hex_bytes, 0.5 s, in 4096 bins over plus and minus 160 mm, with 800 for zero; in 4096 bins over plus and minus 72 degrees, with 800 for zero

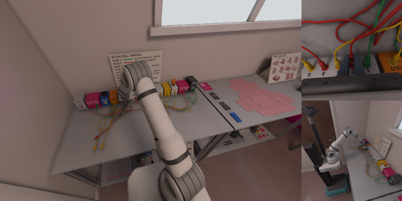R -210 679 678, -10 90 42, -97 0 -23, 11. Base. Camera 727, 0 70 72, 100 0 0

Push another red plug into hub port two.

7457F685B7FA8027F5FFF800800800
